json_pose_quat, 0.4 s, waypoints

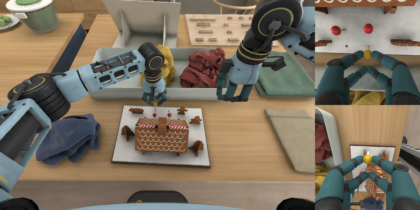R 399 -204 242, 0 0 -100, -100 0 0, 12, tips 19 -14 131, 19 15 131, -19 8 128, -19 -5 128. L 503 7 74, -1 -6 -100, 5 100 -6, 13, tips 18 15 131, 19 -14 131, -19 -7 129, -19 7 128. Base. Head 0 55. Camera 126 -1 580, 57 0 -82, 0 -100 0
{"right": {"position": [0.399, -0.204, 0.242], "rotation": [0.001, -0.708, 0.706, -0.001], "gripper": 0.012, "thumb": [0.019, -0.014, 0.131], "index": [0.019, 0.015, 0.131], "middle": [-0.019, 0.008, 0.128], "ring": [-0.019, -0.005, 0.128]}, "left": {"position": [0.503, 0.007, 0.074], "rotation": [0.004, -0.026, -0.999, 0.030], "gripper": 0.013, "thumb": [0.018, 0.015, 0.131], "index": [0.019, -0.014, 0.131], "middle": [-0.019, -0.007, 0.129], "ring": [-0.019, 0.007, 0.128]}, "base": [0.000, 0.000, 0.000], "head": [0.001, 0.961]}

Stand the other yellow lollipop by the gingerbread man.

{"right": {"rotation": [0.002, -0.708, 0.706, 0.004], "gripper": 0.000, "thumb": [0.019, -0.007, 0.129], "index": [0.019, 0.005, 0.127], "middle": [-0.019, 0.005, 0.127], "ring": [-0.019, -0.002, 0.127]}, "left": {"position": [0.502, 0.007, 0.071], "rotation": [-0.001, -0.026, -0.999, 0.025], "gripper": 0.000, "thumb": [0.018, 0.009, 0.129], "index": [0.019, -0.004, 0.127], "middle": [-0.019, -0.006, 0.128], "ring": [-0.019, 0.005, 0.128]}}
